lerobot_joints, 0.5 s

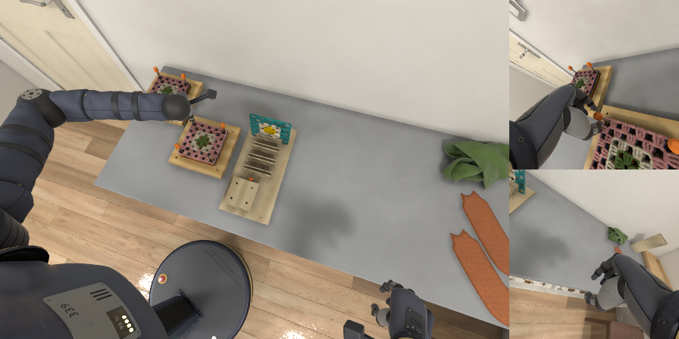R joints 26 89 -32 120 67 -52 31, 470 -386 197, 0 0 -100, 99 12 0, 15, tips 15 26 124, 15 68 126, 6 43 74, -10 40 66, -22 39 59. L joints 66 55 -82 100 39 -97 113, 544 374 103, 1 3 -100, -39 -92 -3, 12, tips 15 -28 124, 16 -67 125, 6 -43 74, -9 -40 66, -22 -39 59. Torso joints 708. Base. Camera 368 -139 794, 23 27 -93, 67 -74 -5
{"right_j1.pos": 25.9, "right_j2.pos": 88.9, "right_j3.pos": -32.3, "right_j4.pos": 120.4, "right_j5.pos": 67.3, "right_j6.pos": -52.0, "right_j7.pos": 31.5, "right_grip.pos": 16, "right_thumb_x.pos": 14.5, "right_thumb_y.pos": 25.6, "right_thumb_z.pos": 123.8, "right_index_x.pos": 15.2, "right_index_y.pos": 68.4, "right_index_z.pos": 125.8, "right_middle_x.pos": 6.3, "right_middle_y.pos": 43.1, "right_middle_z.pos": 73.9, "right_ring_x.pos": -9.7, "right_ring_y.pos": 39.9, "right_ring_z.pos": 65.5, "right_little_x.pos": -21.6, "right_little_y.pos": 38.9, "right_little_z.pos": 59.0, "left_j1.pos": 66.0, "left_j2.pos": 54.7, "left_j3.pos": -81.7, "left_j4.pos": 100.3, "left_j5.pos": 38.6, "left_j6.pos": -97.1, "left_j7.pos": 113.2, "left_grip.pos": 12, "left_thumb_x.pos": 15.3, "left_thumb_y.pos": -28.2, "left_thumb_z.pos": 124.2, "left_index_x.pos": 15.7, "left_index_y.pos": -67.0, "left_index_z.pos": 124.9, "left_middle_x.pos": 6.1, "left_middle_y.pos": -43.2, "left_middle_z.pos": 73.8, "left_ring_x.pos": -9.5, "left_ring_y.pos": -39.8, "left_ring_z.pos": 65.5, "left_little_x.pos": -21.6, "left_little_y.pos": -39.4, "left_little_z.pos": 59.2, "t1.pos": 708.1, "forward.pos": 0.0, "left.pos": 0.0, "turn_left.pos": 0.0}

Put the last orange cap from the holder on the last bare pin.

{"right_j1.pos": 25.9, "right_j2.pos": 88.9, "right_j3.pos": -32.3, "right_j4.pos": 120.4, "right_j5.pos": 67.3, "right_j6.pos": -52.0, "right_j7.pos": 31.5, "right_grip.pos": 16, "right_thumb_x.pos": 14.7, "right_thumb_y.pos": 25.8, "right_thumb_z.pos": 123.8, "right_index_x.pos": 15.0, "right_index_y.pos": 68.2, "right_index_z.pos": 125.7, "right_middle_x.pos": 6.3, "right_middle_y.pos": 43.1, "right_middle_z.pos": 73.9, "right_ring_x.pos": -9.7, "right_ring_y.pos": 39.9, "right_ring_z.pos": 65.7, "right_little_x.pos": -21.2, "right_little_y.pos": 39.0, "right_little_z.pos": 58.6, "left_j1.pos": 66.0, "left_j2.pos": 54.7, "left_j3.pos": -81.7, "left_j4.pos": 100.3, "left_j5.pos": 38.6, "left_j6.pos": -97.1, "left_j7.pos": 113.2, "left_grip.pos": 3, "left_thumb_x.pos": 15.0, "left_thumb_y.pos": -34.4, "left_thumb_z.pos": 124.3, "left_index_x.pos": 15.1, "left_index_y.pos": -60.8, "left_index_z.pos": 125.6, "left_middle_x.pos": 6.0, "left_middle_y.pos": -43.4, "left_middle_z.pos": 73.4, "left_ring_x.pos": -9.5, "left_ring_y.pos": -39.9, "left_ring_z.pos": 65.6, "left_little_x.pos": -21.4, "left_little_y.pos": -39.6, "left_little_z.pos": 58.4, "t1.pos": 708.1, "forward.pos": 0.1, "left.pos": 0.1, "turn_left.pos": 0.0}
